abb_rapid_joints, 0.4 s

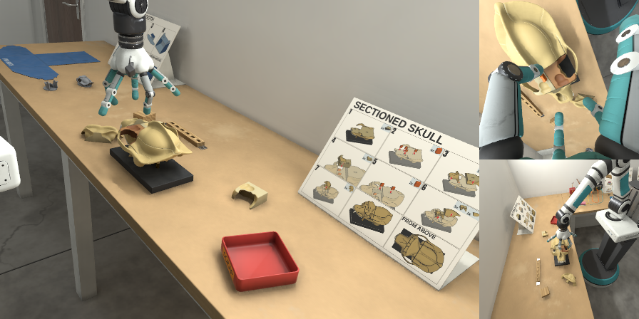R joints -12 18 113 -1 46 -76, 538 104 1073, 5 0 -100, 1 100 0, 92, tips 0 -54 147, 113 -36 129, 32 43 146, -32 44 146, -113 -36 129. Torso joints 775. Base. Camera -46 -749 1461, 69 56 -46, 67 -74 11
MoveAbsJ [-12.4,18.3,113.3,-0.9,45.7,-76.2], vmax, fine, tool0;
g_MoveTo 91.8;
Set_thumb [0.0,-53.6,146.9];
Set_index [112.6,-36.5,129.1];
Set_middle [31.5,43.4,146.4];
Set_ring [-32.1,44.0,146.5];
Set_little [-112.7,-36.4,129.0];
Set_torso [775.1];
Set_base [0.0,0.0,0.0];

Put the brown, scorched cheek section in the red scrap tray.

MoveAbsJ [-11.4,19.2,114.3,-0.5,43.4,-82.4], vmax, fine, tool0;
g_MoveTo 92.4;
Set_index [112.5,-36.8,128.9];
Set_middle [32.1,44.5,146.4];
Set_ring [-32.5,44.7,146.5];
Set_little [-112.9,-36.4,128.9];
